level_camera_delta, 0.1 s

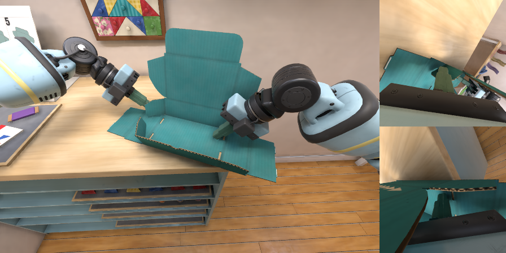R 81 320 281, -54 82 18, 79 57 -23, 0. L -133 296 385, 71 71 -4, 71 -70 13, 0. Base. Head -3 46. Camera 1185, 0 72 70, 100 0 0

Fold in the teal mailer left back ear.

R500514499498500498500 L508497485500500500500 B500500500
